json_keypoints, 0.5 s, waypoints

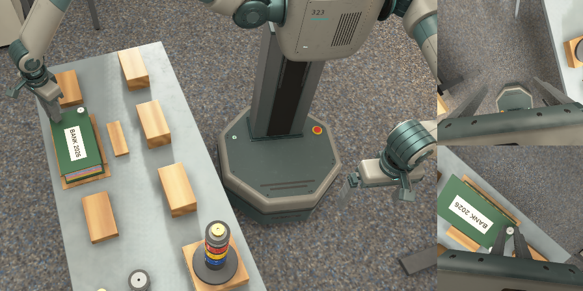R 191 -844 881, 0 0 -100, -70 -71 0, 20. L 639 -27 1026, 0 0 -100, 0 -100 0, 128. Base. Camera 1058 -482 1986, -54 10 -84, 12 99 4
{"right": {"points": [191.4, -843.7, 1001.0, 205.3, -829.6, 881.0, 177.4, -857.9, 881.0]}, "left": {"points": [639.1, -26.9, 1146.3, 638.8, -100.6, 1026.1, 638.8, 47.4, 1026.5]}, "base": [0.0, 0.0, 0.000]}

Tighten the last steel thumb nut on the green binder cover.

{"right": {"points": [191.9, -844.6, 1000.4, 209.2, -826.1, 880.4, 174.2, -862.9, 880.4]}, "left": {"points": [639.2, -27.0, 1146.2, 639.0, -100.8, 1026.1, 639.0, 47.2, 1026.3]}, "base": [-0.1, 0.0, 0.000]}
